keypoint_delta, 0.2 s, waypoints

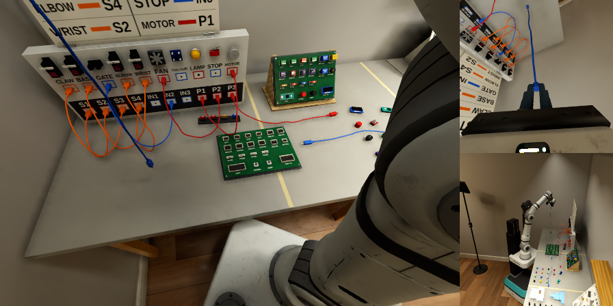R -242 9 236, -57 82 9, -17 -1 -99, 11. Base. Head 21 56. Camera 498, 0 83 56, 100 0 0

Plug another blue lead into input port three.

R449512506494495491497496513 B501500500 E500500
